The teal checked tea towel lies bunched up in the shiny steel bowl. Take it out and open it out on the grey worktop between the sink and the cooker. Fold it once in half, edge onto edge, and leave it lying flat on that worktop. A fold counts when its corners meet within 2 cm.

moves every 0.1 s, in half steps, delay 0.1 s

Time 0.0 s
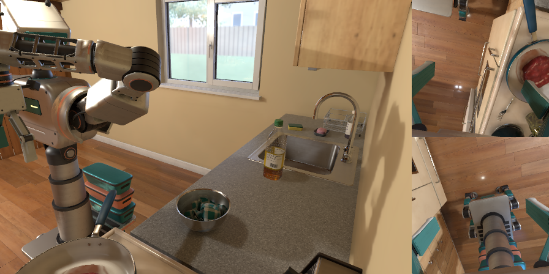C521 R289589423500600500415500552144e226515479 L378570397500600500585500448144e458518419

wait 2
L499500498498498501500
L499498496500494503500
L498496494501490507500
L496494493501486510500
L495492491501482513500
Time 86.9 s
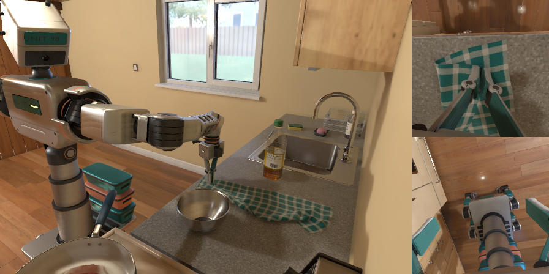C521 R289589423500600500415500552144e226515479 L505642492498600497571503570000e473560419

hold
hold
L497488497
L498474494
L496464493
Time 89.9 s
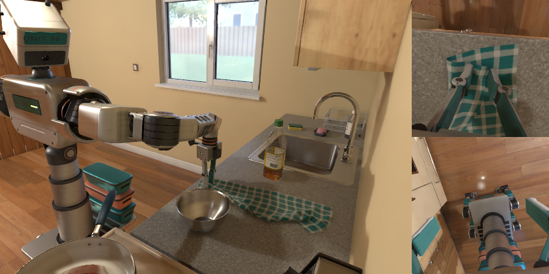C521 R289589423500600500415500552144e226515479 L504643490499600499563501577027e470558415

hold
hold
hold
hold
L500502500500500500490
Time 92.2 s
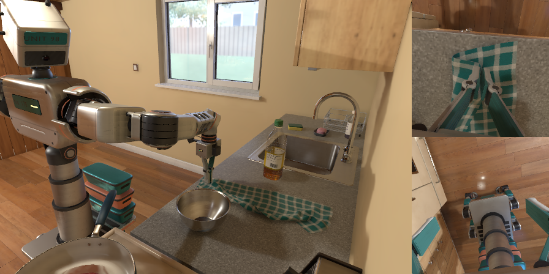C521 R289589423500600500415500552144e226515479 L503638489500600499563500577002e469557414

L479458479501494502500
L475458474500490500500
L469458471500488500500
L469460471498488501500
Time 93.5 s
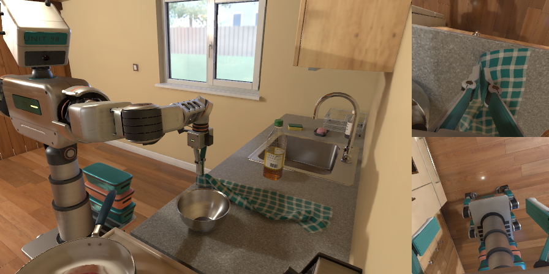C521 R289589423500600500415500552144e226515479 L495625481500600500555500584002e460550404

L485508486508496493500
L466516471516490488500
L453522459524486485500
L449526460524486485500
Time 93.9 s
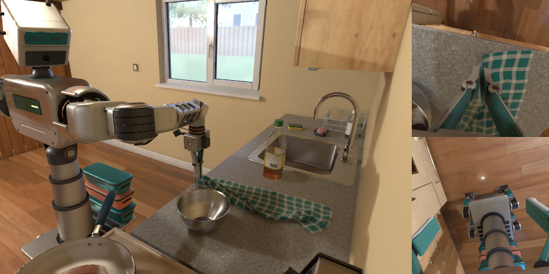C521 R289589423500600500415500552144e226515479 L492627478504600505552494585002e456549400

L454530466521488487500
L458534470515492492500
L462536475
L465538478
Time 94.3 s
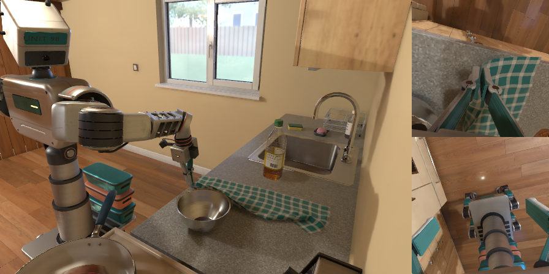C521 R289589423500600500415500552144e226515479 L484632472510598517545480587002e440548389

L467538481
L470538484500500500500
L478526487
hold
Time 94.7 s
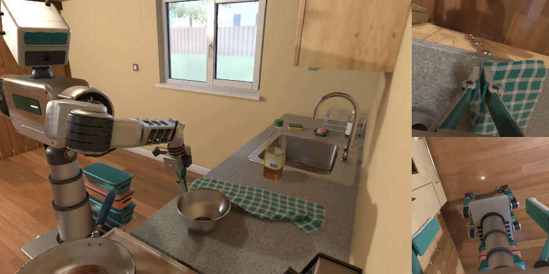C521 R289589423500600500415500552144e226515479 L478639468510598518545479587002e435550385

hold
hold
hold
hold
L500500500500500500510
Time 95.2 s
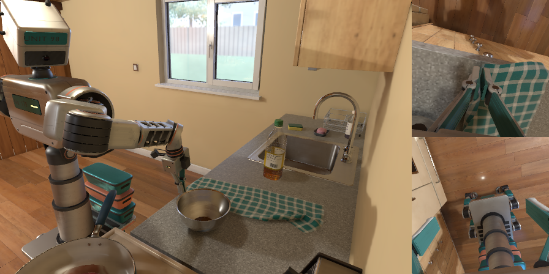C521 R289589423500600500415500552144e226515479 L477640468510598518545479587002e433550385

L500504500500500500508
L500508497500500500513
L495508491493500504500
L490506482485500508505
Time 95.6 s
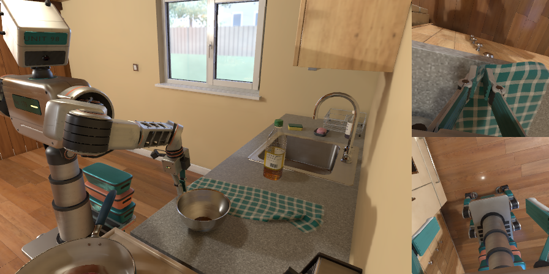C521 R289589423500600500415500552144e226515479 L477640468510598517545480587015e434550385

L485500474477500513500
L488492471472500517515
L503462479478500514500
L527436497487500509519
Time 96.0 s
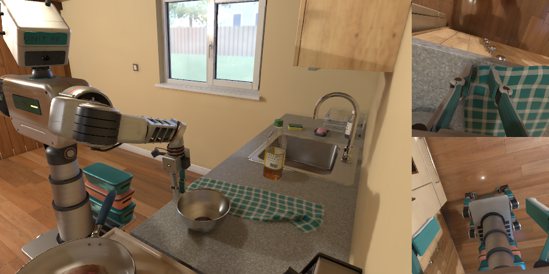C521 R289589423500600500415500552144e226515479 L475640463503600504546495589032e438547388

L563434520
L591450537497500503520
L613468547
L620478549498500501519
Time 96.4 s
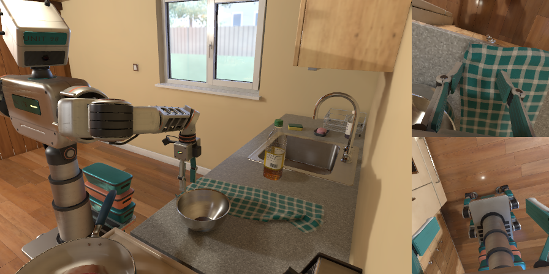C521 R289590423500600500415500552144e226515479 L486630467500600500546500589066e445545393

L621490543
L620508533500500497514
L614538512
L604562491500500497503
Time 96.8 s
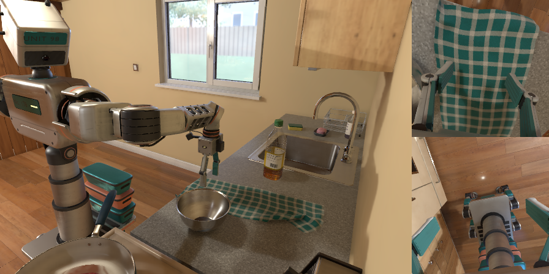C521 R289589423500600500415500552144e226515479 L507629474499600500546501589093e460551403

L579570481
L554566482
L528554489
L512544495
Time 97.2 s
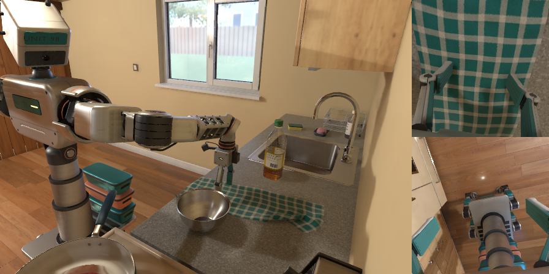C521 R289589423500600500415500552144e226515479 L520640471499600500546501589096e466556410

L503528497
hold
hold
hold
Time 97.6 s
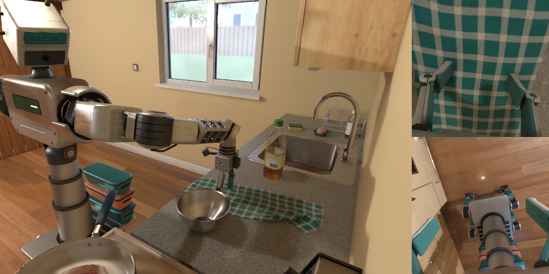C521 R289589423500600500415500552144e226515479 L521644471500600500546500589096e467557411

L485506513500502500500
L470506526500506500500
L458506540500508500500
L453506544500508500500
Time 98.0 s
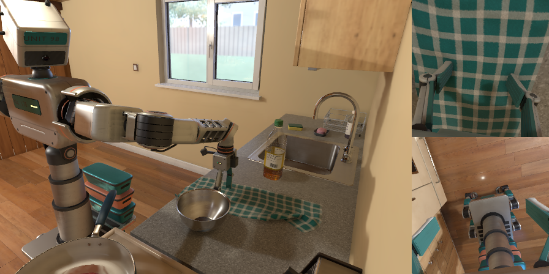C521 R289589423500600500415500552144e226515479 L518644474500600500548500588096e467557411

L453506544501508502500
L453506544501508502500
L453506544501508502500
L452506545501508502500
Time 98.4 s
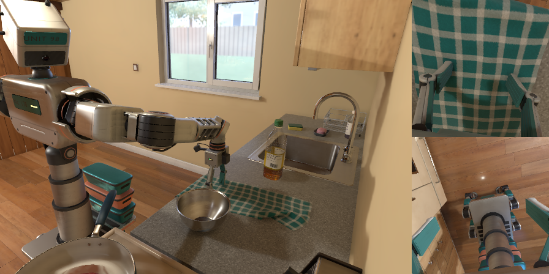C521 R289589423500600500415500552144e226515479 L511644481500600500552500585096e467557411

L452506545500510500500
L453506544500510500500
L453506544501510502500
L456506541501508502500
